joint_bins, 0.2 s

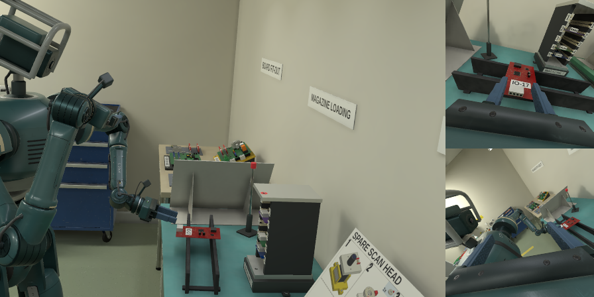R joints 55 26 -3 117 -56 86 11, 316 -96 588, -24 96 -12, 89 17 -42, 110. L joints 9 81 -77 118 -54 -71 -44, 354 425 121, 92 27 -28, 28 -96 1, 50. Torso joints 501. Base. Camera 906 -1201 798, -23 95 -23, 97 25 8

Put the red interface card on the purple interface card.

128 128 128 128 128 128 128 255 131 118 130 114 130 134 128 112 128 128 128 128
